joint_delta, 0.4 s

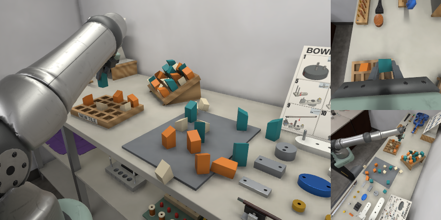R joints 39 71 50 38 -25 62 -48, 788 -243 134, 42 26 -87, 51 -86 -1, 31. Torso joints 545. Base. Camera -256 -128 406, 85 -34 -41, -38 -92 -4

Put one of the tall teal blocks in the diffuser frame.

R509509494532497459497490 B500500500
